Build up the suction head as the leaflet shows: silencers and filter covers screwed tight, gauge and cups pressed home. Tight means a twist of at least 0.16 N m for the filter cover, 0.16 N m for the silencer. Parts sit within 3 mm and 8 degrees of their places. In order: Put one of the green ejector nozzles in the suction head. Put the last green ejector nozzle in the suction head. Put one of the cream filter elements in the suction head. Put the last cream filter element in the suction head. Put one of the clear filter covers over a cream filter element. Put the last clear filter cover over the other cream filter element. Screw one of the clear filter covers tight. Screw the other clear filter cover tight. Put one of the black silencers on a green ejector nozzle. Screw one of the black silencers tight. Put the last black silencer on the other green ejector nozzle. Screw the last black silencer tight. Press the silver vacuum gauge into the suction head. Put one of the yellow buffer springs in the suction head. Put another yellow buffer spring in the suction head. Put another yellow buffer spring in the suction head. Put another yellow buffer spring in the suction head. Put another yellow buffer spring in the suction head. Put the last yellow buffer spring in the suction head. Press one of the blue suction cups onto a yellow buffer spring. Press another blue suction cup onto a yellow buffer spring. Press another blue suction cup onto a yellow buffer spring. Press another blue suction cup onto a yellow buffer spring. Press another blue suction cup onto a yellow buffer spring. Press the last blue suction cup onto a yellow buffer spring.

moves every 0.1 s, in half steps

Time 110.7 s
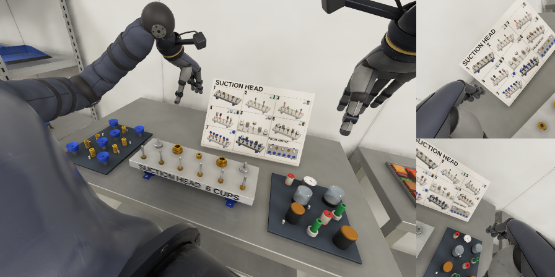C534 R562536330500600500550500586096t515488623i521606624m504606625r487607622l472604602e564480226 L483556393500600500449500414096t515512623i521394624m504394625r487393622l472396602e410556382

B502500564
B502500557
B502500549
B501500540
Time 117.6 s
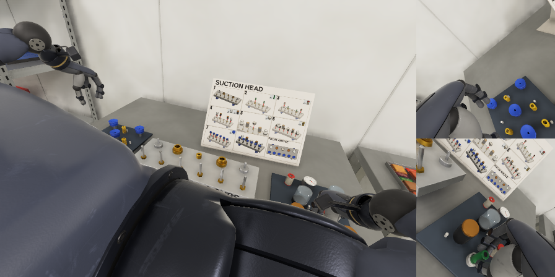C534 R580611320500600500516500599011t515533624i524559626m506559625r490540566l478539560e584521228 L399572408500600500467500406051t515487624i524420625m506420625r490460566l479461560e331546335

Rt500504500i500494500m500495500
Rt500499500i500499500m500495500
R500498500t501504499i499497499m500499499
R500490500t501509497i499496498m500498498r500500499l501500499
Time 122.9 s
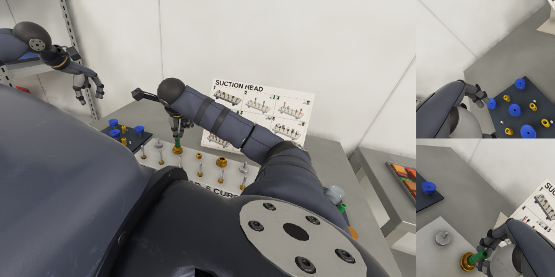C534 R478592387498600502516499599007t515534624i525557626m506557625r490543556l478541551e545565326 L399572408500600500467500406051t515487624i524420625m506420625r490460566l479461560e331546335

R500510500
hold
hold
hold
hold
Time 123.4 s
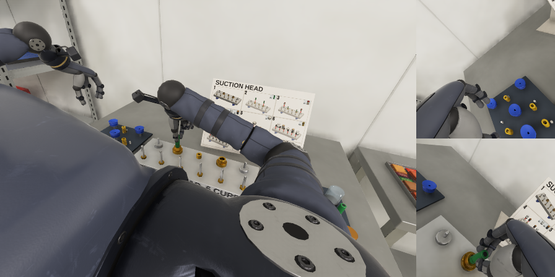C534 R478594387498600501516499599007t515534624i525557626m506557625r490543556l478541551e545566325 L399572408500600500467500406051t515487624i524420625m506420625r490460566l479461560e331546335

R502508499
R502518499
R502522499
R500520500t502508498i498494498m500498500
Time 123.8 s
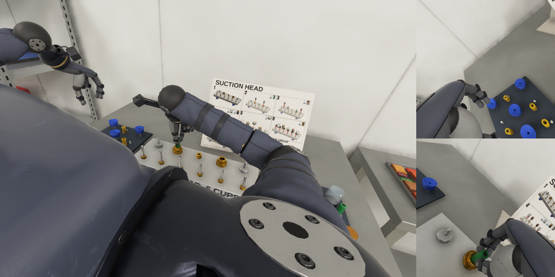C534 R478597387498600502516499599007t515534624i525557626m506557625r490543556l478541551e545568324 L399572408500600500467500406051t515487624i524420625m506420625r490460566l479461560e331546335

Rt501503499i499498499m500499500
Rt500499500i500501500m500501500
Rt500498500i500502500m500502500
Rt500497500i500503500m500504500
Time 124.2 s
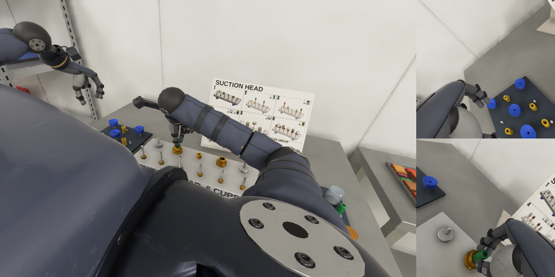C534 R478598387498600502516499599010t515533625i525558626m506558625r490543556l478541551e545568324 L399572408500600500467500406051t515487624i524420625m506420625r490460566l479461560e331546335

Rt500496500i500504500m500505500
Rt500492500i500510500m500509500r500498504l500499503
Rt500495500i499508500r500499504
Rr500498507l501498506
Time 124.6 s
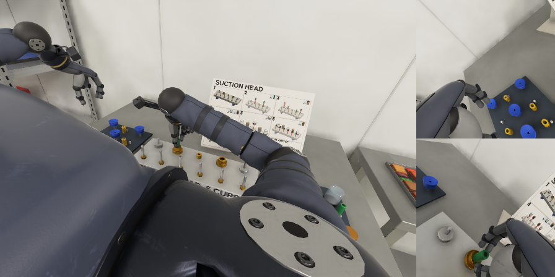C534 R478598387498600501516499599027t515526625i524568626m506567625r490542559l478540553e545568324 L399572408500600500467500406051t515487624i524420625m506420625r490460566l479461560e331546335

Rr500500504l501499503
Rr500500503
Rr500500502l500500502
Rr500500502
Rr500500502
R500496500l500500502
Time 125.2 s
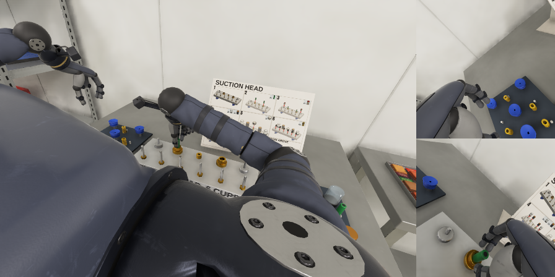C534 R478598387498600501516499599028t515526625i524568626m506568625r490541565l478539558e545568324 L399572408500600500467500406051t515487624i524420625m506420625r490460566l479461560e331546335

R500482500r500499501
R504466499r500499501l501500501
R520462491500504500500
R541468485500508500500
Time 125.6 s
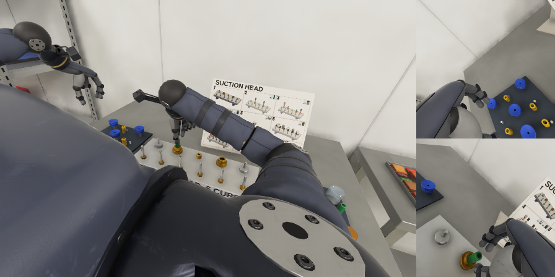C534 R480592386498600502517499599028t515526625i524568626m506568625r490540566l479539559e546566325 L399572408500600500467500406051t515487624i524420625m506420625r490460566l479461560e331546335

R569478471500518500500e549488476
R591486462500526500500
R604492458499528498500
R606498457497528499500
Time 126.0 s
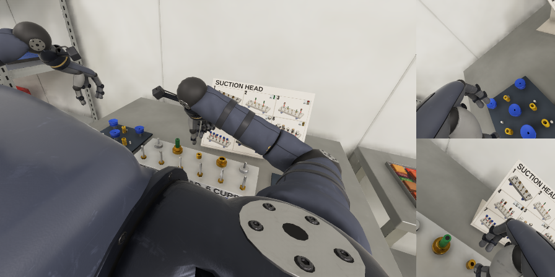C534 R498589379499600502533498594028t515526625i524568626m506568625r490540566l479539559e558565317 L399572408500600500467500406051t515487624i524420625m506420625r490460566l479461560e331546335

R603498456498528501500
R602500457497530499500e560494439
R602500458497530499500e556488438
R600502459497528499500e554492432
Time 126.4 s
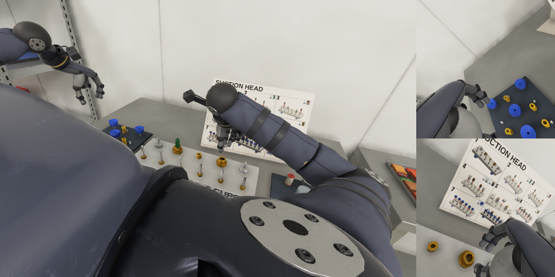C534 R520588369499600502553499585028t515526625i524568626m506568625r490540566l479539559e571564303 L399572408500600500467500406051t515487624i524420625m506420625r490460566l479461560e331546335

R602502457499528498500e550492427
R605504455499530498500e548488421
R605508455498530501500
R603508456498528501500
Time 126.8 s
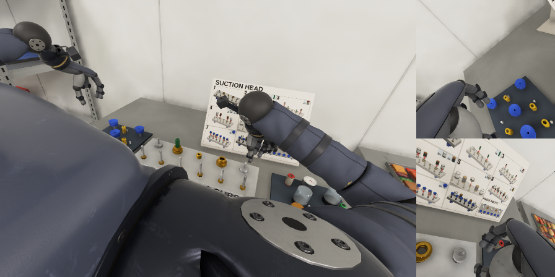C534 R543589360499600501570499571028t515526625i524568626m506568625r490540566l479539559e581562286 L399572408500600500467500406051t515487624i524420625m506420625r490460566l479461560e331545335

R603508456499528498500
R602506458499528498500
R604506458500530500500
R604508458500530500500
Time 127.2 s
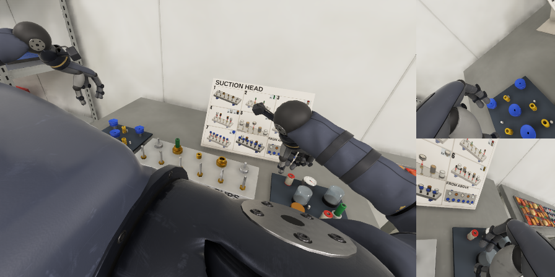C534 R562591351500600501582500557028t515526625i524568626m506568625r490540566l479539559e587558268 L399572408500600500467500406051t515487624i524420625m506420625r490460566l479461560e331545335

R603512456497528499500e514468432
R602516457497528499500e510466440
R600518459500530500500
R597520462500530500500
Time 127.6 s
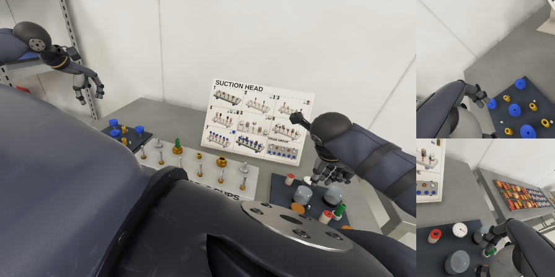C534 R588594341500600500594500535028t515526625i524568626m506568625r490540566l479539559e590551255 L399572408500600500467500406051t515487624i524420625m506420625r490460566l479461560e331546335

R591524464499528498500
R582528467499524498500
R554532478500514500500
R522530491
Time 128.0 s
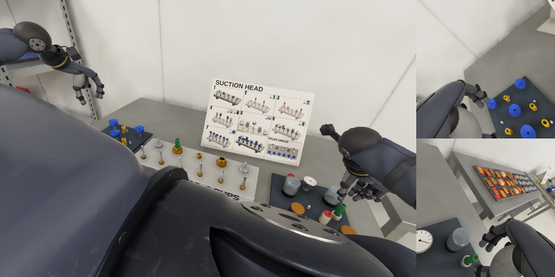C534 R604600334500600500598500519028t515526625i524568626m506568625r490540566l479539559e590548249 L399572408500600500467500406051t515487624i524420625m506420625r490460566l479461560e331546335

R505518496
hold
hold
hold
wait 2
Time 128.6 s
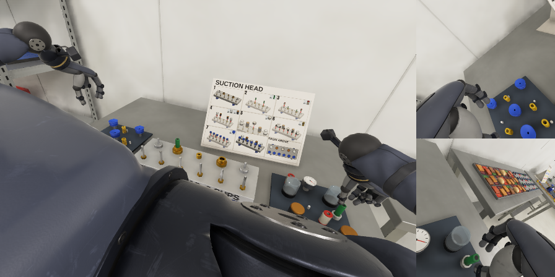C534 R605603334500600500598500519028t515526625i524568626m506568625r490540566l479539559e590548248 L399572408500600500467500406051t515487624i524420625m506420625r490460566l479461560e331546335

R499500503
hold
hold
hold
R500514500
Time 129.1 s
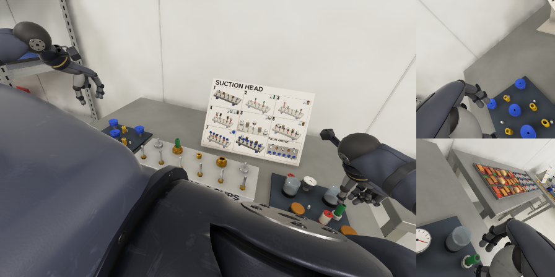C534 R605603334500600500598500519028t515526625i524568626m506568625r490540566l479539559e590549248 L399572408500600500467500406051t515487624i524420625m506420625r490460566l479461560e331546335

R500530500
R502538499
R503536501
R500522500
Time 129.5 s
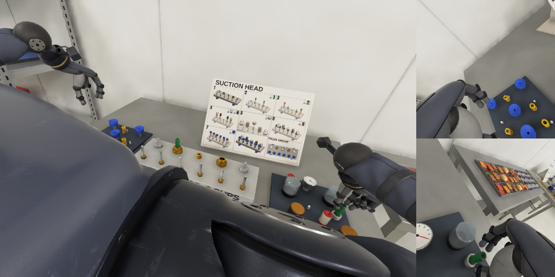C534 R605609334500600500598500519028t515526625i524568626m506568625r490540566l479539559e589551249 L399572408500600500467500406051t515487624i524420625m506420625r490460566l479461560e331546335

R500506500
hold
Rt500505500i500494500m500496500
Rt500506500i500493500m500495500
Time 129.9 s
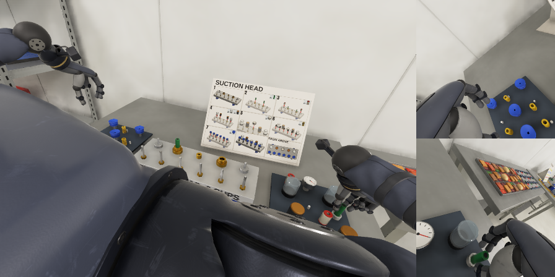C534 R605611334500600500598500519023t515528625i524565626m506566625r490540566l479539559e589551249 L399572408500600500467500406051t515487624i524420625m506420625r490460566l479461560e331546335

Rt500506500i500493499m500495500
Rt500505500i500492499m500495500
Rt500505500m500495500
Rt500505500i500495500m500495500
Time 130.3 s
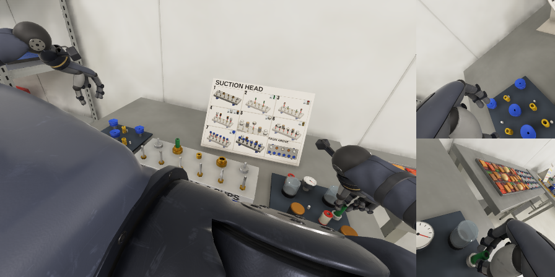C534 R605611334500600500598500519010t515533625i524557625m506560626r490540566l479539559e589551249 L399572408500600500467500406051t515487624i524420625m506420625r490460566l479461560e331546335

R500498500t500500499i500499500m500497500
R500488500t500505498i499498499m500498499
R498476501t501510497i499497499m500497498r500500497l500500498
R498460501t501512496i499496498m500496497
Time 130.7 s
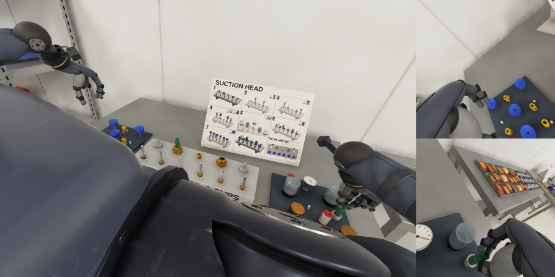C534 R605607334500600500598500519009t515535624i524557625m506559626r490540564l479539558e589550249 L399572408500600500467500406051t515487624i524420625m506420625r490460566l479461560e331546335

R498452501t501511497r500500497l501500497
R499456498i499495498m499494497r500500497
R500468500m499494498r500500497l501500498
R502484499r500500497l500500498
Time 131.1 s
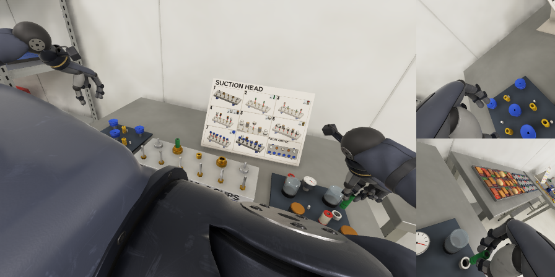C534 R605599334500600500598500519008t515535624i524557625m506559625r490540561l479539555e590548248 L399572408500600500467500406051t515487624i524420625m506420625r490460566l479461560e331546335

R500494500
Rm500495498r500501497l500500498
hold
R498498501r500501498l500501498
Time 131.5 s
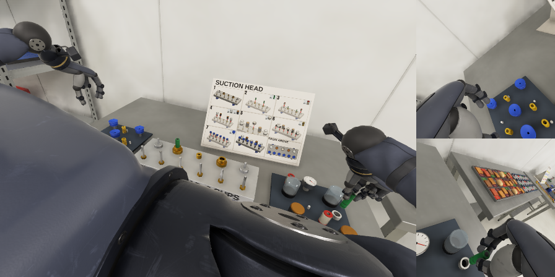C534 R605598334500600500598500519008t515535624i524556625m506559625r490541558l479539553e590548248 L399572408500600500467500406051t515487624i524420625m506420625r490460566l479461560e331546335

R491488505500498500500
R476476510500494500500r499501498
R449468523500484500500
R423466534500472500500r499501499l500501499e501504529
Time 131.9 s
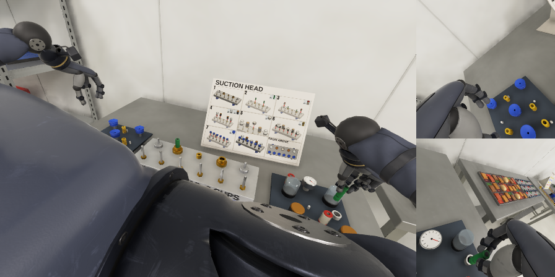C534 R597593338500600500596500527008t515535624i524556625m506559625r490542556l479540552e590549250 L399572408500600500467500406051t515487624i524420625m506420625r490460566l479461560e331546335

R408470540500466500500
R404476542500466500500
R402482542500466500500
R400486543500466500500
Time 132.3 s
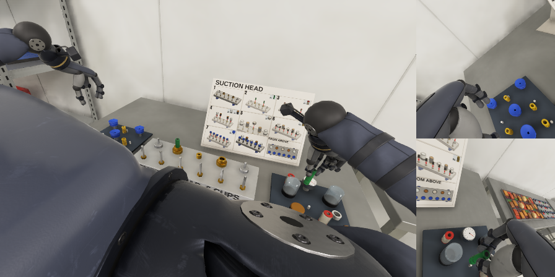C534 R576588347501600500586499551008t515535624i524556625m506559625r490542556l478541551e589552260 L399572408500600500467500406051t515487624i524420625m506420625r490460566l479461560e331546335

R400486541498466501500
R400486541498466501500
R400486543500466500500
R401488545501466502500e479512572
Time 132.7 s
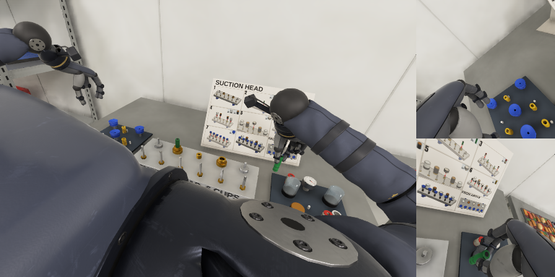C534 R554585356501600500570500571008t515535624i524556625m506559625r490542556l478541551e586558275 L399572408500600500467500406051t515487624i524420625m506420625r490460566l479461560e331546335

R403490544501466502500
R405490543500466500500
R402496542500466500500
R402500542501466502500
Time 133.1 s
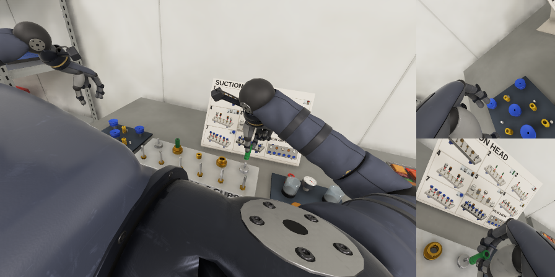C534 R533584366500600499550500587008t515535624i524556625m506559625r490542556l478541551e580560292 L399572408500600500467500406051t515487624i524420625m506420625r490460566l479461560e331546335

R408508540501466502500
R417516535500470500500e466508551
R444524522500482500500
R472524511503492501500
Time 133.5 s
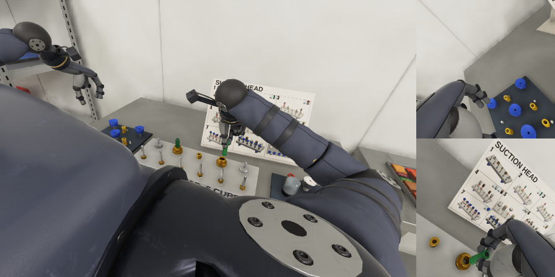C534 R518588372501600499533501594008t515535624i524557625m506559625r490542556l478541551e572563303 L399573408500600500467500406051t515487624i524420625m506420625r490460566l479461560e331546335

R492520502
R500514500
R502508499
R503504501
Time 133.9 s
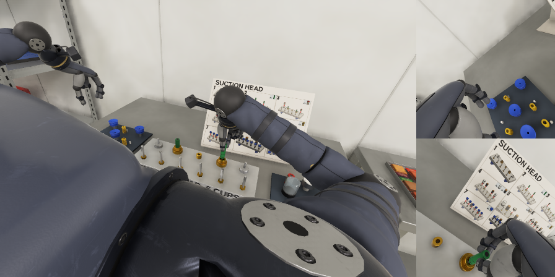C534 R517590373500600500533500594008t515535624i524556625m506559625r490542556l478541551e572565302 L399572408500600500467500406051t515487624i524420625m506420625r490460566l479461560e331546335

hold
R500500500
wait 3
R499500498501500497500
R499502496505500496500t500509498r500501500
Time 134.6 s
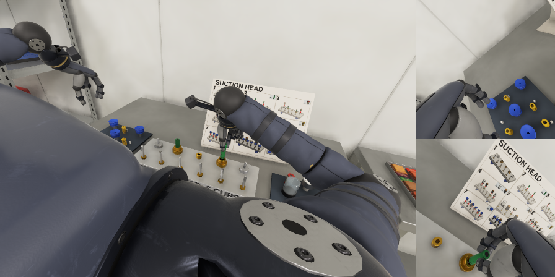C534 R517591373501600501533499594008t515535624i524556625m506559625r490542556l478541551e572565302 L399572408500600500467500406051t515487624i524420625m506420625r490460566l479461560e331546335

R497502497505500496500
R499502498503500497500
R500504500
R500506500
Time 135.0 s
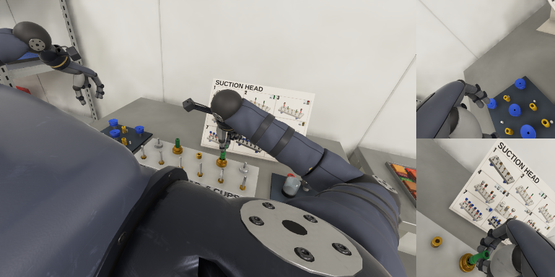C534 R517591372503600503533496594008t514535625i524556625m506559625r490543556l478541551e572565302 L399572408500600500467500406051t515487624i524420625m506420625r490460566l479461560e331546335

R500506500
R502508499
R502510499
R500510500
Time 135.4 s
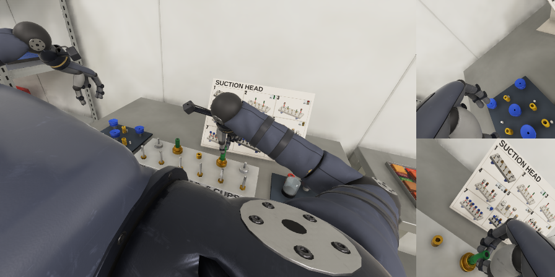C534 R517593372503600503533496594008t514535625i524556625m506559625r490543556l478541551e572566301 L399572408500600500467500406051t515487624i524420625m506420625r490460566l479461560e331546335

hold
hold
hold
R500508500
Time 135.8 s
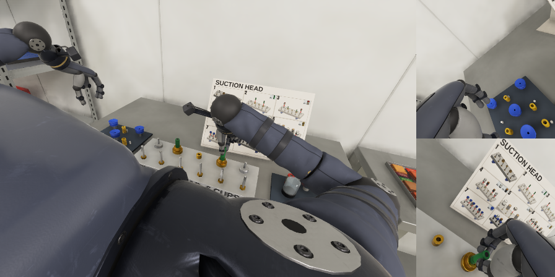C534 R517594373503600503533496594008t514535625i524556625m506559625r490543556l478541551e572566301 L399572408500600500467500406051t515487624i524420625m506420625r490460566l479461560e331546335

R500518500
R500520500
R501518502t501507498i499497499m500496498
Rt500502500i500499500m500499500
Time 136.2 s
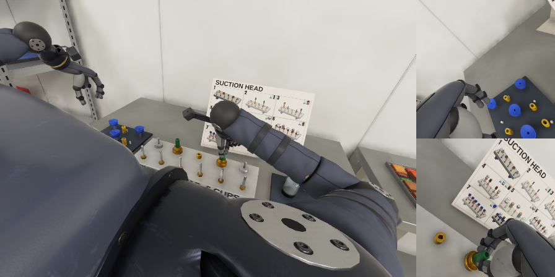C534 R517598373503600503533496594008t514535625i524556625m506559625r490543556l478541551e571568300 L399572408500600500467500406051t515487624i524420625m506420625r490460566l479461560e331546335

Rt500499500i500501500m500501500
Rt500498500i500502500m500502500
Rt500497500i500504500m500503500
Rt500496500i500505500m500504500
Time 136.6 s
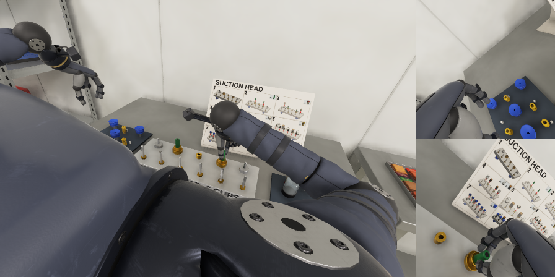C534 R517598373503600503533496594013t514532625i524559625m506561625r490543556l478541551e571568300 L399572408500600500467500406051t515487624i524420625m506420625r490460566l479461560e331546335

Rt500493500i500508500m500508500r500499502l500499501
Ri500507500m500505500r500498506l501498505
Rt501496499r500499504l500499504
Rl500499503
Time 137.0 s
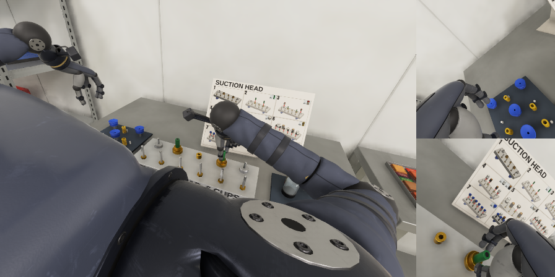C534 R517598373503600503533496594027t515526624i524567625m506568625r490541561l478540555e571568300 L399572408500600500467500406051t515487624i524420625m506420625r490460566l479461560e331546335

Rr500500502l500500502
hold
Rr500500502l501500502
Rr500500502
R502496499r500500502l501500502
R501482497r500500502
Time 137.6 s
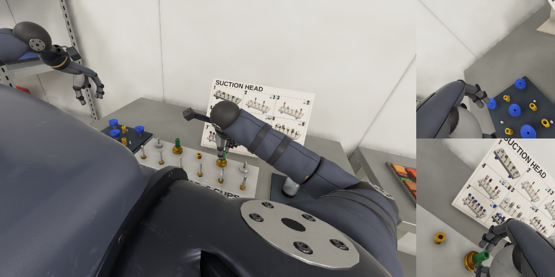C534 R517597373503600503533496594027t515525624i524567625m506568625r490541564l479539559e571568300 L399572408500600500467500406051t515487624i524420625m506420625r490460566l479461560e331546335

R503466497t500497500i500504500m500503500
R516462491r500499501l500500501
R537464479
R564474464r500499501e546472441
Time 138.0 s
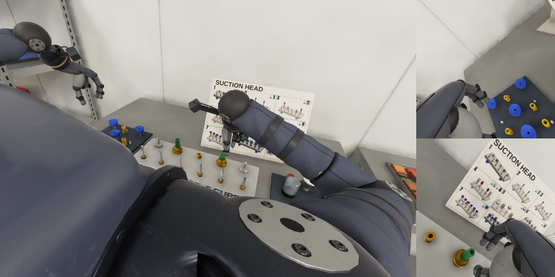C534 R521590371503600503533496594033t515523624i524571625m506570625r490540566l479539560e574565298 L399573408500600500467500406051t515487624i524420625m506420625r490460566l479461560e331546335

R587486451
R598496445499500503500
R597504443
R594508446498500501500
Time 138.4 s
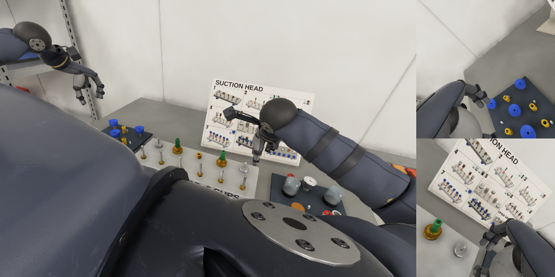C534 R544589358502600503533497594033t515523624i524571625m506570625r490540566l479539560e586559276 L399572408500600500467500406051t515487624i524420625m506420625r490460566l479461560e331546335

R593510449498500501500
R594512446
R595516444498500501500
R595518444
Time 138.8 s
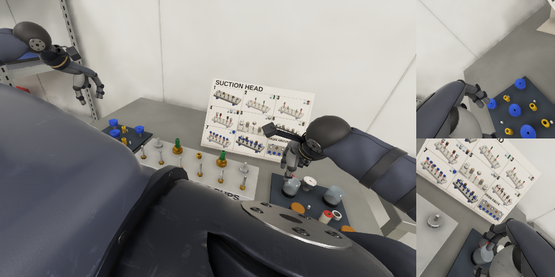C534 R561592347502600502533498594033t515523624i524571625m506570625r490540566l479539560e590548251 L399572408500600500467500406051t515487624i524420625m506420625r490460566l479461560e331546335

R593520444499502503500
R592526447
R590530448498500501500
R587536451
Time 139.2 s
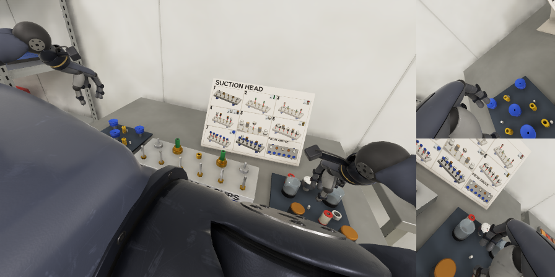C534 R584598334501600501533499594033t515523624i524571625m506570625r490540566l479539560e588535234 L399572408500600500467500406051t515487624i524420625m506420625r490460566l479461560e331546335

R578540456498500501500
R550542471
R519536488
R503522497
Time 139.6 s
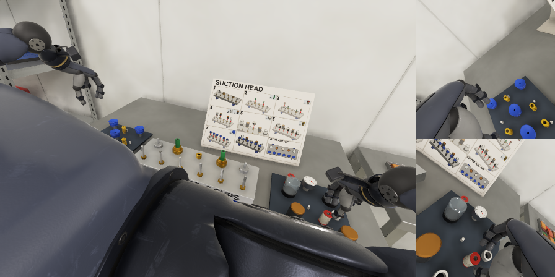C534 R593606329500600500533500594033t515523624i524571625m506570625r490540566l479539560e586531230 L399572408500600500467500406051t515487624i524420625m506420625r490460566l479461560e331546335

hold
hold
hold
R498516501
R498532501
